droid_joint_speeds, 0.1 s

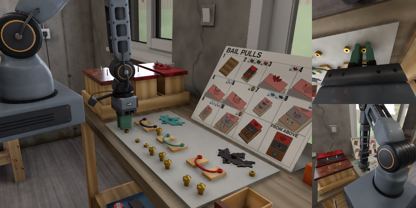R joints 12 39 138 1 2 -6, 332 -56 21, 0 0 -100, 12 99 0, 13. Torso joints 581. Base. Camera -81 -795 376, 56 76 -32, 80 -60 0

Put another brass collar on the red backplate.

[-0.03, -0.15, 0.05, 0.00, 0.10, 0.04, 1.00, 0.001, 0.000, 0.000, 0.00]
